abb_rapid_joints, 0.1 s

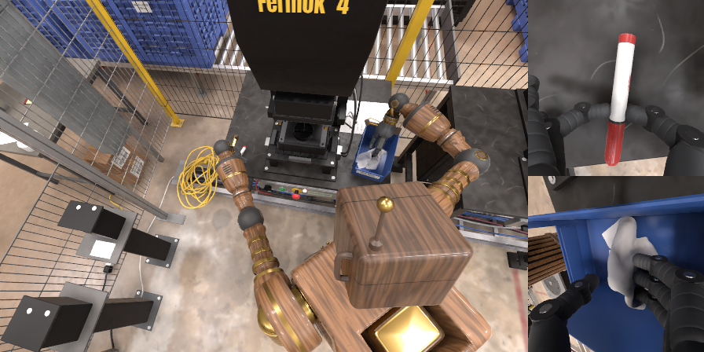R joints -1 79 93 -74 102 -118, 384 -499 85, -25 43 -87, 50 -71 -50, 40, tips 0 -30 145, 23 28 146, 0 28 147, -23 28 147. L joints 62 -12 34 6 -83 43, 777 40 16, 20 -24 -95, -84 -54 -4, 13, tips 0 18 128, 23 -90 139, 0 -12 131, -23 -90 139. Torso joints 774. Camera 102 169 1161, 40 -14 -90, -54 -83 -11
T_ROB_R: MoveAbsJ [-1.4,79.0,93.2,-73.8,102.3,-118.4], vmax, fine, tool0;
T_ROB_R: g_MoveTo 40.1;
T_ROB_R: Set_thumb [0.0,-29.8,145.2];
T_ROB_R: Set_index [23.0,27.7,146.4];
T_ROB_R: Set_middle [0.0,28.1,146.7];
T_ROB_R: Set_ring [-23.0,27.6,146.6];
T_ROB_L: MoveAbsJ [62.2,-12.4,33.6,5.8,-82.6,42.5], vmax, fine, tool0;
T_ROB_L: g_MoveTo 13.2;
T_ROB_L: Set_thumb [0.0,18.4,128.5];
T_ROB_L: Set_index [23.0,-90.0,138.9];
T_ROB_L: Set_middle [0.0,-12.4,130.6];
T_ROB_L: Set_ring [-23.0,-90.5,138.9];
Set_torso [774.4];

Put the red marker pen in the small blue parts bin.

T_ROB_R: MoveAbsJ [-1.7,79.2,93.3,-73.6,102.0,-118.4], vmax, fine, tool0;
T_ROB_R: g_MoveTo 40.9;
T_ROB_R: Set_thumb [0.0,-29.9,145.2];
T_ROB_R: Set_index [23.0,27.1,146.8];
T_ROB_R: Set_middle [0.0,28.0,146.6];
T_ROB_R: Set_ring [-23.0,27.9,146.7];
T_ROB_L: MoveAbsJ [62.1,-12.4,33.7,5.7,-82.5,42.6], vmax, fine, tool0;
T_ROB_L: g_MoveTo 0.0;
T_ROB_L: Set_thumb [0.0,16.7,127.5];
T_ROB_L: Set_index [23.0,-89.0,139.0];
T_ROB_L: Set_middle [0.0,-9.5,129.2];
T_ROB_L: Set_ring [-23.0,-94.3,135.8];
Set_torso [780.5];
